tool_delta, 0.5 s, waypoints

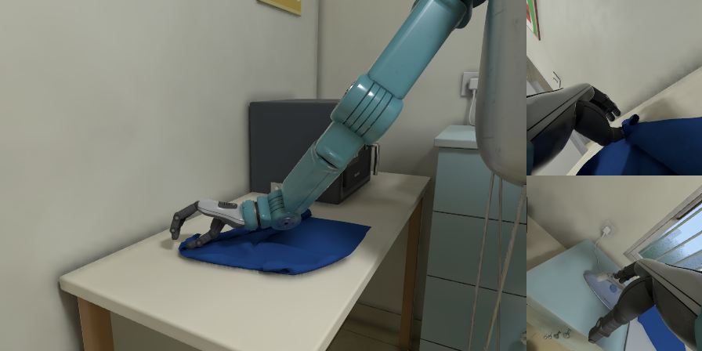R 677 -124 947, 0 100 0, 51 0 86, 96, tips 15 -12 123, 21 106 124, 4 106 125. L -172 314 761, -71 70 -5, 70 71 5, 24, tips 15 -28 124, 21 -67 125, 4 -67 125. Camera 1091, 0 23 97, 100 1 0

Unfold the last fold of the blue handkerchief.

R500500500 L497482468483502503505t500505500i500500499m500500500
